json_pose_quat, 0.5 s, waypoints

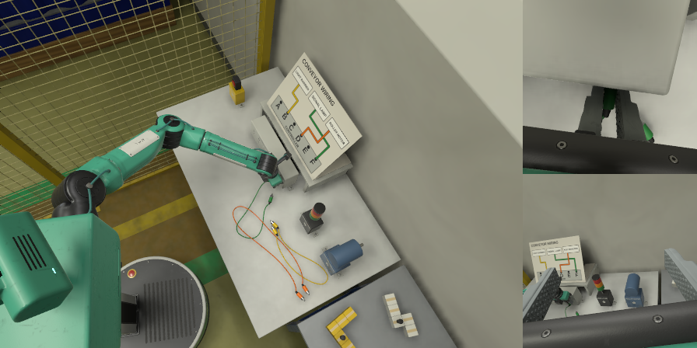R 467 -244 659, 81 57 -15, 56 -82 -11, 110. L 684 411 58, 27 8 -96, 29 -96 1, 13. Base. Camera 468 -140 1460, 10 38 -92, 99 -16 5
{"right": {"position": [0.467, -0.244, 0.659], "rotation": [0.228, -0.734, -0.188, -0.611], "gripper": 0.110}, "left": {"position": [0.684, 0.411, 0.058], "rotation": [0.018, -0.979, -0.145, -0.140], "gripper": 0.013}, "base": [0.000, 0.000, 0.000]}

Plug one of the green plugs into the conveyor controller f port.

{"right": {"position": [0.465, -0.245, 0.660], "rotation": [0.228, -0.733, -0.188, -0.612]}, "left": {"position": [0.681, 0.409, 0.056], "rotation": [0.015, -0.981, -0.143, -0.128], "gripper": 0.032}, "base": [0.000, -0.001, 0.000]}
